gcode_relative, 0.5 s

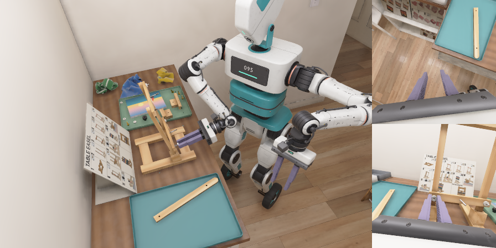R 540 -96 124, 85 -48 -23, -49 -87 0, 16. L 490 381 208, 26 -1 -97, -4 -100 0, 42. Base. Camera 1070 554 1042, -48 -54 -69, -69 72 -9

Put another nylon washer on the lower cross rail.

T1 G91 G1 X3.1 Y-2.1 Z-1.0 A0.0 B0.0 C0.0 S12.1
